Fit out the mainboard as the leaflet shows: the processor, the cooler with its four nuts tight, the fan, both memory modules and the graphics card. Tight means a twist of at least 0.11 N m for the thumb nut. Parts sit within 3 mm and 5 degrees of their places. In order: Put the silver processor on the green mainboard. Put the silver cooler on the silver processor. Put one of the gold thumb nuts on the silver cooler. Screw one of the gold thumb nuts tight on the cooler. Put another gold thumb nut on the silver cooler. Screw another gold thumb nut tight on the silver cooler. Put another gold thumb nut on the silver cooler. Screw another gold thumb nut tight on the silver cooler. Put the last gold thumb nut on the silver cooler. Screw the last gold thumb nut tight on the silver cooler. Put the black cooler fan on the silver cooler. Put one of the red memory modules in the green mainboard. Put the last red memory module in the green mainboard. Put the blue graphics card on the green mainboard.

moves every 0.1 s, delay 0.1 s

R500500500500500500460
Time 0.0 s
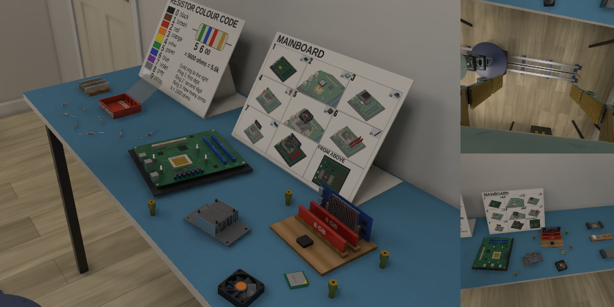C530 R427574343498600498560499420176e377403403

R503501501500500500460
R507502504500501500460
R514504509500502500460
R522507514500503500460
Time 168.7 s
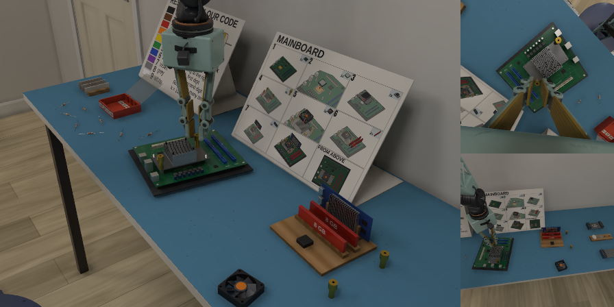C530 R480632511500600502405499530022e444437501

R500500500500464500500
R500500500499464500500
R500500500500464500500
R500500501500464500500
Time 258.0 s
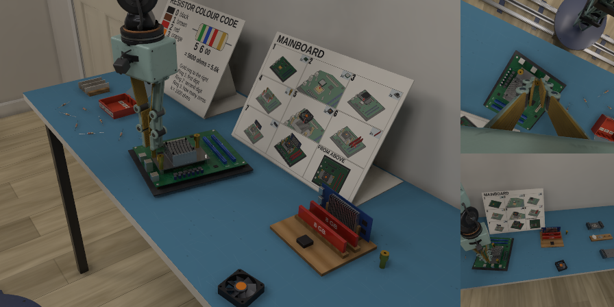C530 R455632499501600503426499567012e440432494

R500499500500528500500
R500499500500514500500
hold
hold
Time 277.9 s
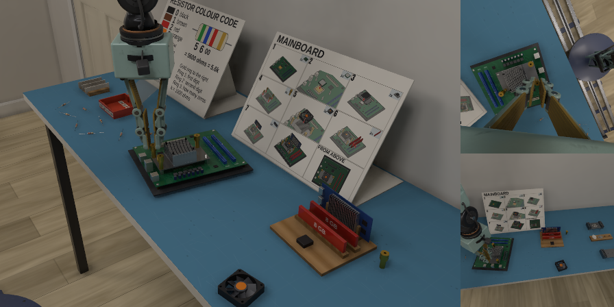C530 R455632499499600503400499503013e440432495

R500500500500504499500
R500500500500506500500
R500500500500509501500
R500500500500511500500
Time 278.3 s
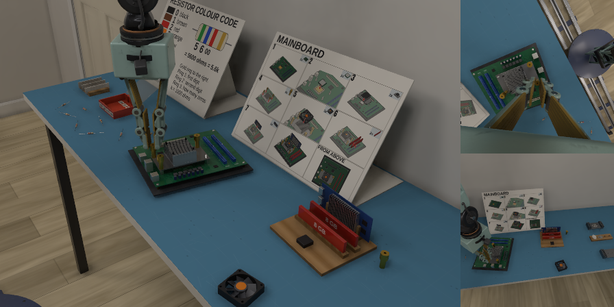C530 R455632499499600503400499510013e440432495

R500500500500511499500
R500500500500511500500
R500500500500496501500
hold
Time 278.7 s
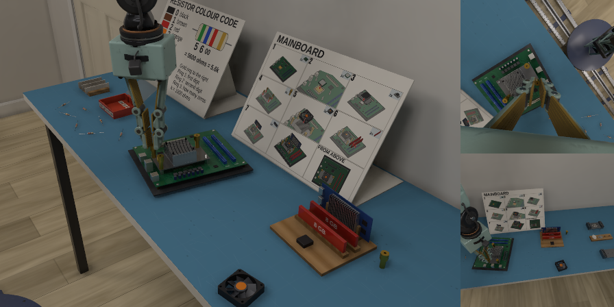C530 R455632499500600503403499524013e440432494

hold
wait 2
R500500500500500500514
R500500500500500500509
hold
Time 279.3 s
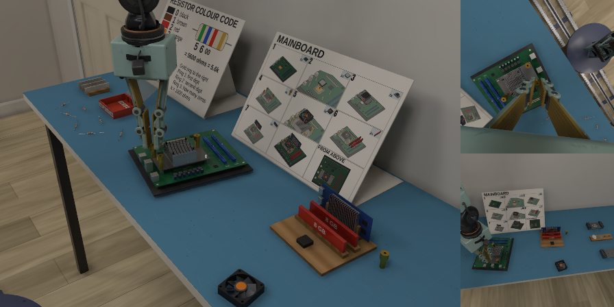C530 R455632499499600503402498518012e440432494

hold
hold
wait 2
R500497500500500500508
R500494500
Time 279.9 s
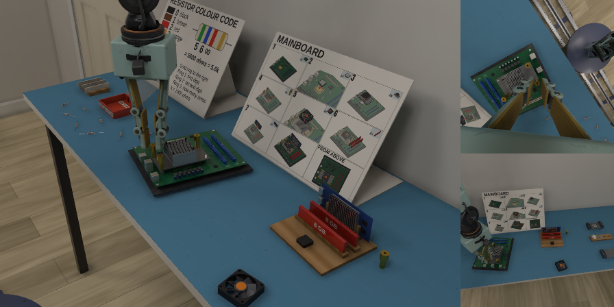C530 R455632499499600503402498518022e440432494

R500488500
R500484500
R501479500
R502477499500499500500
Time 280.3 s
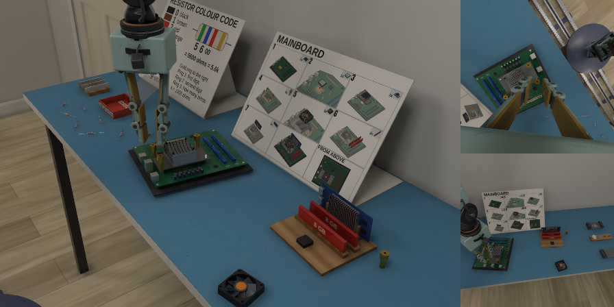C530 R455627499499600503402498518030e437428494

R506477495500497500500
R510479491500495500500
R517487488500490500500
R520494486500486501500
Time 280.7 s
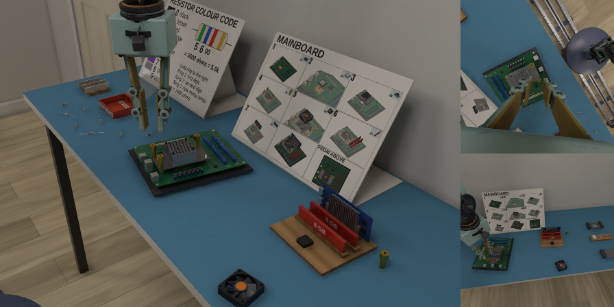C530 R457618497500600503401499514030e430420490

R523498484500484501500
R522499484500483500500
R521499484499483499500
R522501485499484499500
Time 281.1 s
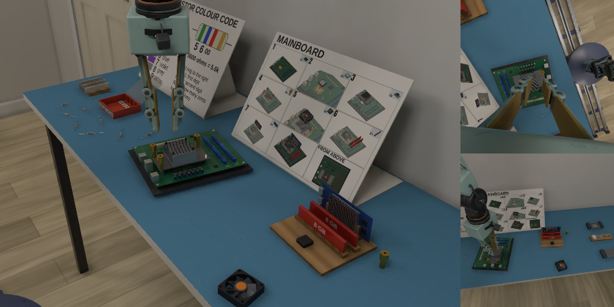C530 R466616490497600504400498491030e431421484

R522501484499484499500
R524501484500484499500
R522500484500484499500
R521500484499484499500
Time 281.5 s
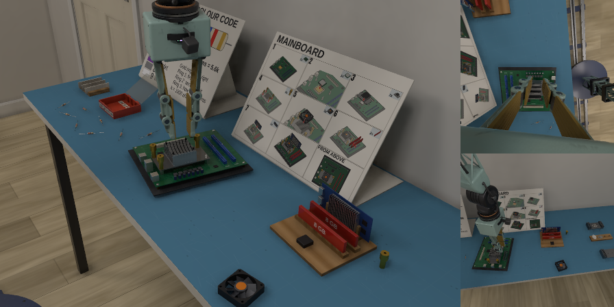C530 R475616484497600503405498468030e434423479

R520500485499483499500
R520500485499483499500
R521500485500484499500
R522500486500484499500
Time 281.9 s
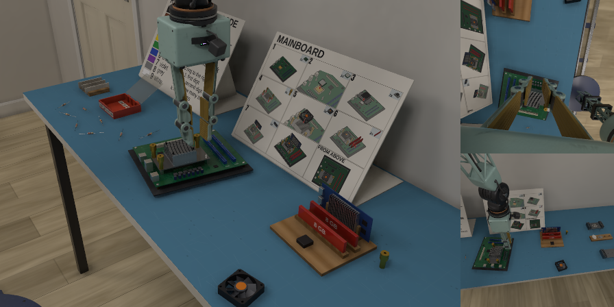C530 R484616477496600502416498446030e437426475

R522501485499484499500
R522502485499484499500
R521502486500484499500
R521501486500484499500
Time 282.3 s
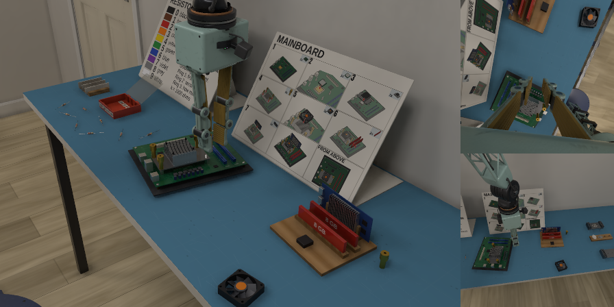C530 R493616471496600502431498427030e440429470

R522499484500484499500
R522499484499483499500
R522500484499483499500
R522500484500484499500
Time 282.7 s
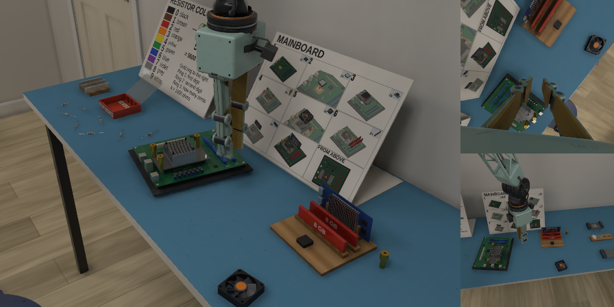C530 R502616464496600501451499413030e443432466

R522500484500484499500
R522500485500484499500
R522500486499484499500
R522500485499484499500
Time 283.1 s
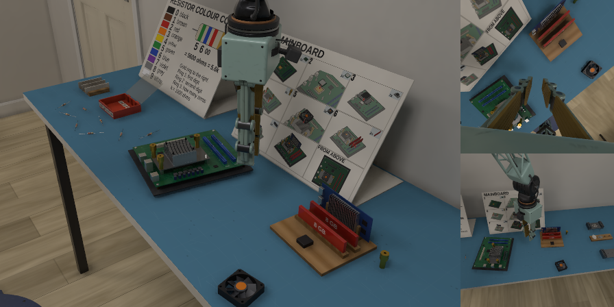C530 R511616457496600501473499404030e446436462

R522500485500484499500
R522500485500484499500
R522501484500484499500
R521501484499483499500
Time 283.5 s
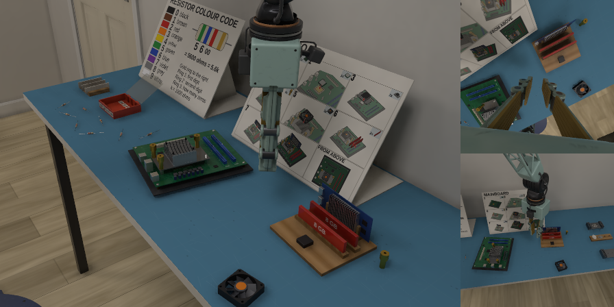C530 R520616451496600500497500400030e450440458

R521500483499483499500
R521500484500484499500
R522500485500484499500
R522499486500484498500
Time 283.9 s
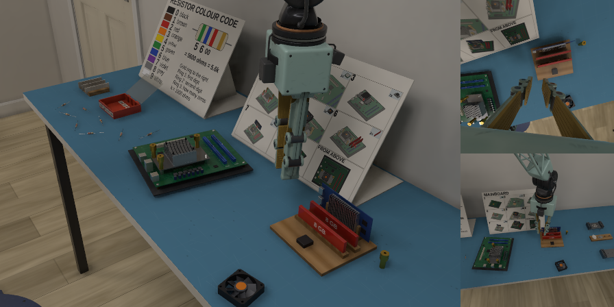C530 R529616444496600499521500402030e453445454

R522499486499484498500
R521501484499484499500
R522501485500484499500
R522499485500484499500
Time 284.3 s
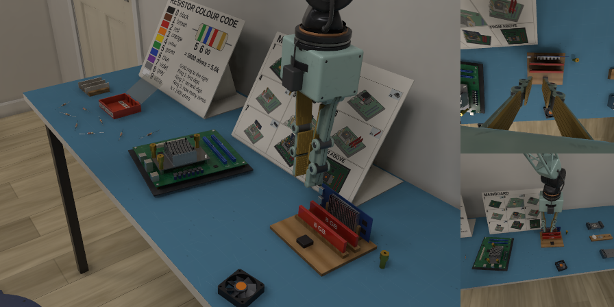C530 R539616438496600498544500410030e456451451

R522500485500483499500
R521501486500483499500
R521500485500484499500
R521499485499484498500
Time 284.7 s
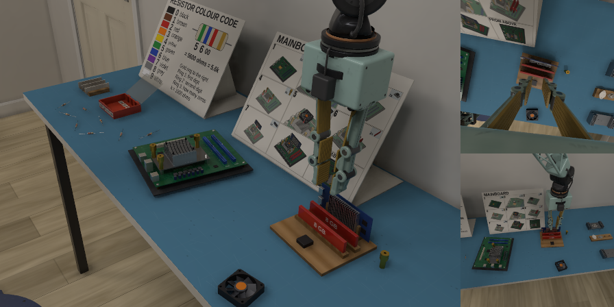C530 R548616432497600498564501423030e460457447

R522500485499484498500
R522499485500484499500
R523500485500484499500
R523501485500484499500
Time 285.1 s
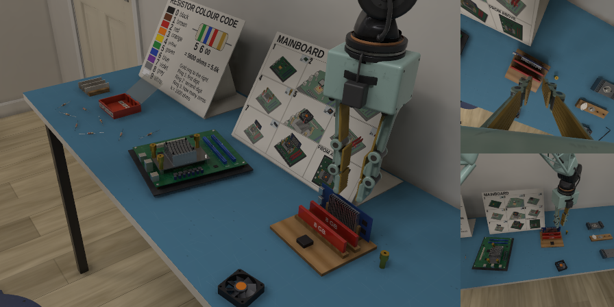C530 R557615425498600497580500441030e463464443

R521503485500484499500
R522505484500484498500
R519510485499489498500
R517513486499495498500
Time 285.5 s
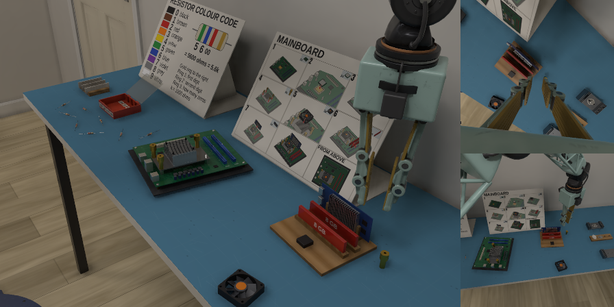C530 R566617419498600498592501461030e467474440

R512520490
R508524493500500499500
R504527497
R502527498
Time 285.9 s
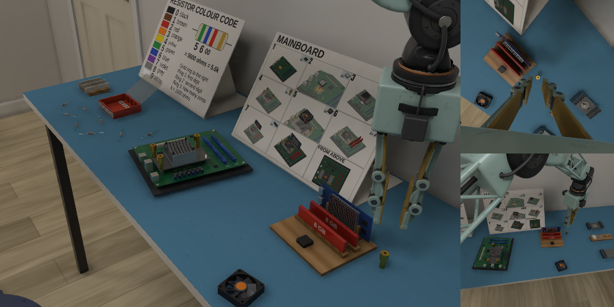C530 R572624414498600497594501466030e471484437

R500526498
R499525499
R499523500
R499519501
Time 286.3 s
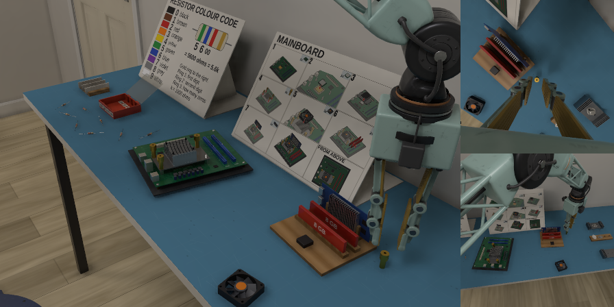C530 R572635414499600497594500466030e473491436

R500513501
R500509500
hold
R500501500
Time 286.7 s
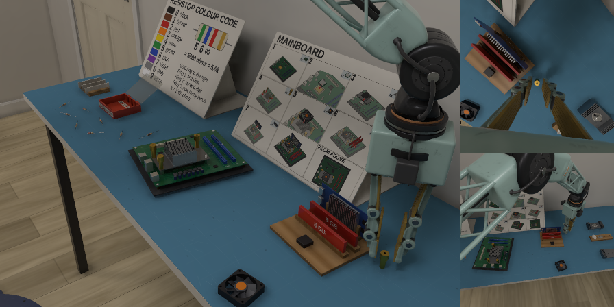C530 R572641414499600497594500466030e474495436

hold
hold
hold
R501499500
hold
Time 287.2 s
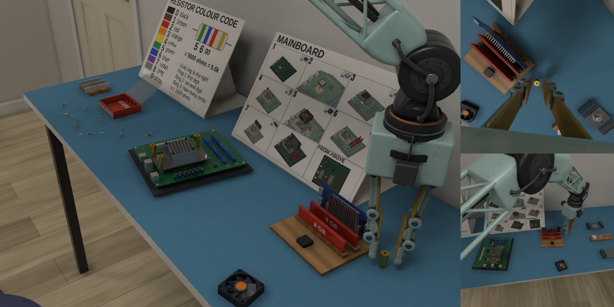C530 R572641414500600497594499466030e474494436

R500499501
hold
hold
hold
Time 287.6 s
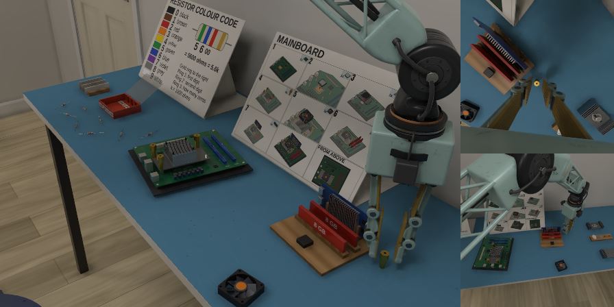C530 R572641414500600497594499466030e474494436

R500500500500500500482
hold
hold
hold
R500500500500500500496
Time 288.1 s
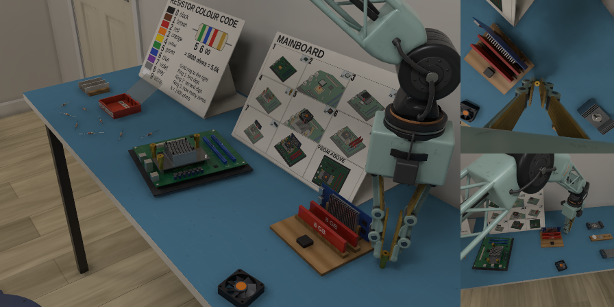C530 R572641414500600497594499466014e474494436

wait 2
R500496500
R500491500
R500483500
R500477500
R500471501
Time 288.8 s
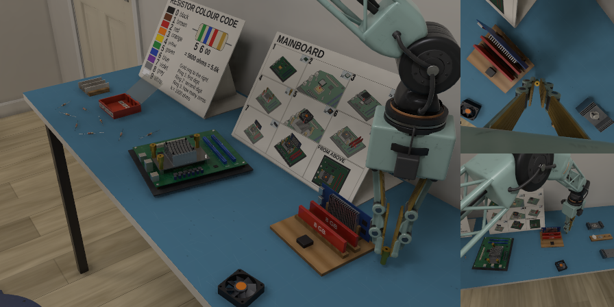C530 R572638414500600497594499466014e474492436

R499468501
R499467500
R498466500
R494468505
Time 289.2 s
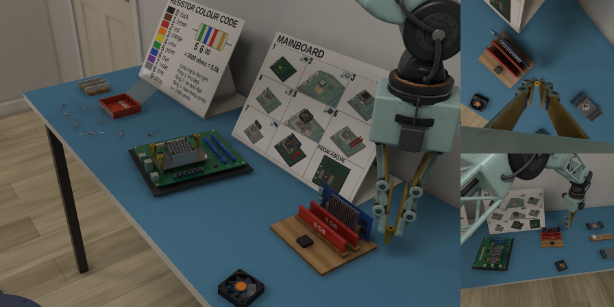C530 R572625414500600497594498466014e471483437

R489474512
R481483519
R476493523
R474499525
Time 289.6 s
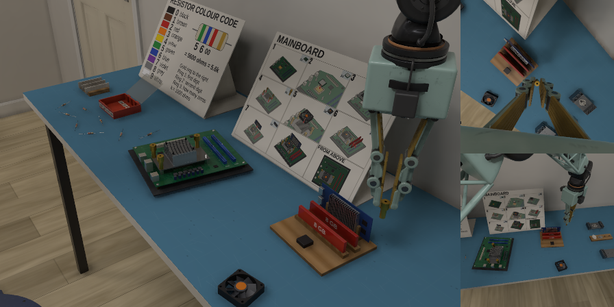C530 R567614419501600497594498466014e466471440

R474500525
R475499525
R475498525
R475499524
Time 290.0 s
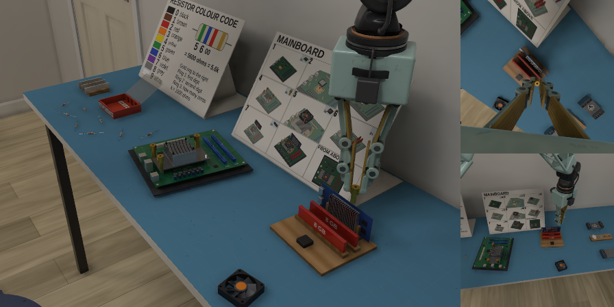C530 R557614429501600496594498466014e462460446

R475500523
R474500524
R475499526
R474498526
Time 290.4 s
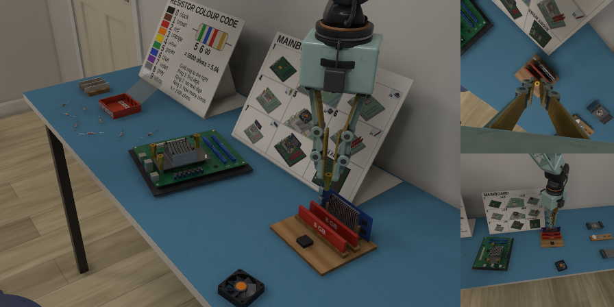C530 R546614439501600497594498466014e457452452

R473499525
R472499525
R473499524
R474500524
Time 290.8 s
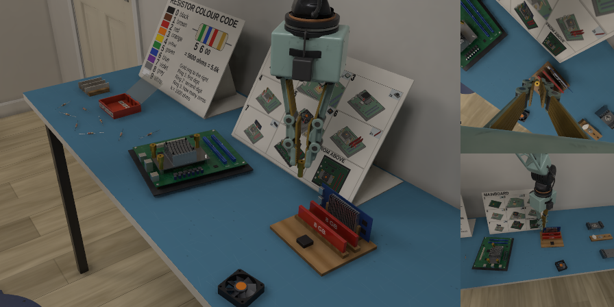C530 R535613450501600496594498466014e453444458

R475501525
R475501525
R474501524
R475500524
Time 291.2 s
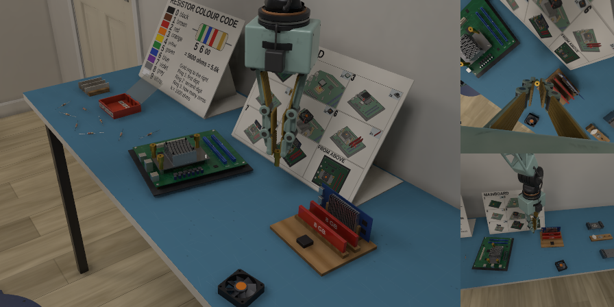C530 R525613460501600496594498466014e449439464

R475499523
R475498524
R475499525
R476499525
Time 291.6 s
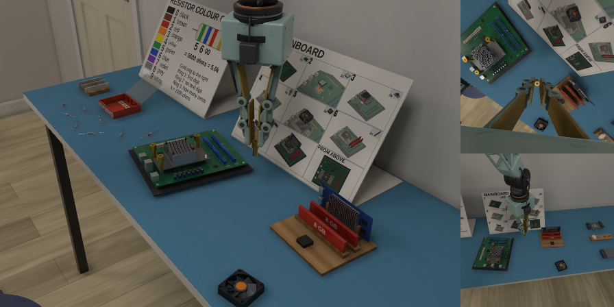C530 R514613470501600497594498466014e445434471

R476500525
R476500524
R475499525
R475498526
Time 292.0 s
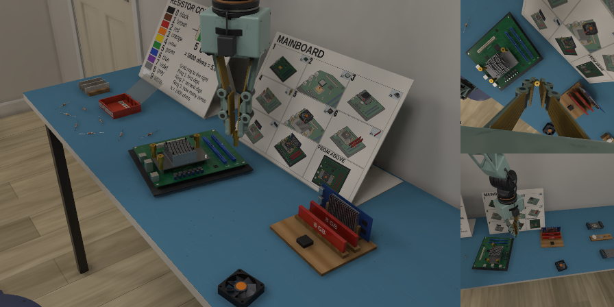C530 R504613481500600496594498466014e441430478

R476499527
R478502524
R478505521
R482514516
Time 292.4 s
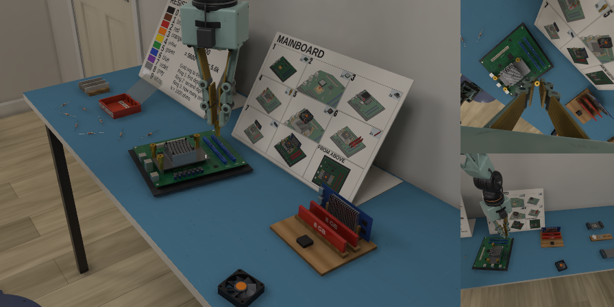C530 R494613491501600496594498466014e437427485

R487522512
R492527506
R496526502
R499519500
